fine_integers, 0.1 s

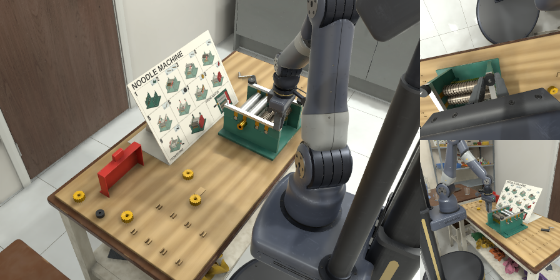R 259 -254 904, 0 0 -100, 1 100 0, 24. Base. Camera -36 744 1791, 35 -64 -69, -87 -49 1
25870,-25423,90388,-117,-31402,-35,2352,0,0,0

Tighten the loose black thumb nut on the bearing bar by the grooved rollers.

25867,-25437,90365,-861,-31394,-46,0,3,17,-1
